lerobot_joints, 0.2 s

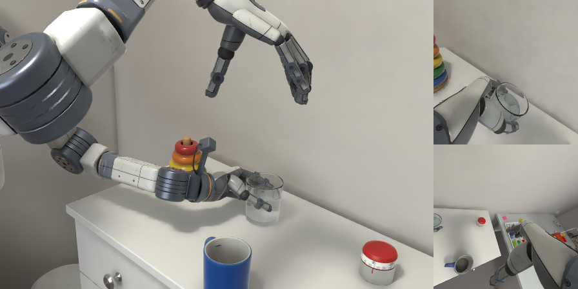R joints 108 25 -68 80 -110 99 -130, 525 -81 1180, 0 0 -100, 100 0 0, 96, tips 15 -12 123, 21 106 124, 4 106 125, -13 107 122, -28 104 102. L joints 23 20 -39 87 -38 -69 153, 592 206 855, 90 -13 -41, -14 -99 0, 67, tips 15 -4 125, 21 -86 125, 4 -86 126, -13 -87 122, -27 -83 110. Torso joints 555. Camera 459 -736 1383, 2 92 -40, 100 -1 3
{"right_j1.pos": 107.6, "right_j2.pos": 24.9, "right_j3.pos": -68.4, "right_j4.pos": 80.1, "right_j5.pos": -109.8, "right_j6.pos": 99.3, "right_j7.pos": -129.8, "right_grip.pos": 100, "right_thumb_x.pos": 14.9, "right_thumb_y.pos": -11.9, "right_thumb_z.pos": 123.1, "right_index_x.pos": 21.1, "right_index_y.pos": 105.6, "right_index_z.pos": 124.2, "right_middle_x.pos": 3.9, "right_middle_y.pos": 106.2, "right_middle_z.pos": 125.3, "right_ring_x.pos": -12.6, "right_ring_y.pos": 106.7, "right_ring_z.pos": 121.6, "right_little_x.pos": -28.2, "right_little_y.pos": 104.3, "right_little_z.pos": 102.2, "left_j1.pos": 23.1, "left_j2.pos": 20.5, "left_j3.pos": -38.8, "left_j4.pos": 86.7, "left_j5.pos": -38.5, "left_j6.pos": -68.6, "left_j7.pos": 153.4, "left_grip.pos": 69, "left_thumb_x.pos": 15.3, "left_thumb_y.pos": -4.3, "left_thumb_z.pos": 124.6, "left_index_x.pos": 21.2, "left_index_y.pos": -85.6, "left_index_z.pos": 125.5, "left_middle_x.pos": 4.1, "left_middle_y.pos": -86.3, "left_middle_z.pos": 125.5, "left_ring_x.pos": -12.5, "left_ring_y.pos": -86.7, "left_ring_z.pos": 121.6, "left_little_x.pos": -27.4, "left_little_y.pos": -83.0, "left_little_z.pos": 109.5, "t1.pos": 554.7}

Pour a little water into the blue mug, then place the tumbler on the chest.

{"right_j1.pos": 107.6, "right_j2.pos": 25.0, "right_j3.pos": -68.3, "right_j4.pos": 80.3, "right_j5.pos": -109.7, "right_j6.pos": 99.4, "right_j7.pos": -129.7, "right_grip.pos": 100, "right_thumb_x.pos": 14.9, "right_thumb_y.pos": -11.9, "right_thumb_z.pos": 123.1, "right_index_x.pos": 21.1, "right_index_y.pos": 105.6, "right_index_z.pos": 124.3, "right_middle_x.pos": 3.9, "right_middle_y.pos": 106.2, "right_middle_z.pos": 125.3, "right_ring_x.pos": -12.6, "right_ring_y.pos": 106.7, "right_ring_z.pos": 121.6, "right_little_x.pos": -28.2, "right_little_y.pos": 104.3, "right_little_z.pos": 102.2, "left_j1.pos": 23.0, "left_j2.pos": 20.9, "left_j3.pos": -38.4, "left_j4.pos": 88.9, "left_j5.pos": -37.5, "left_j6.pos": -69.5, "left_j7.pos": 151.5, "left_grip.pos": 54, "left_thumb_x.pos": 16.3, "left_thumb_y.pos": -37.1, "left_thumb_z.pos": 121.0, "left_index_x.pos": 20.5, "left_index_y.pos": -68.1, "left_index_z.pos": 124.0, "left_middle_x.pos": 4.2, "left_middle_y.pos": -75.3, "left_middle_z.pos": 123.5, "left_ring_x.pos": -12.4, "left_ring_y.pos": -81.9, "left_ring_z.pos": 121.6, "left_little_x.pos": -27.4, "left_little_y.pos": -82.0, "left_little_z.pos": 109.5, "t1.pos": 554.7}
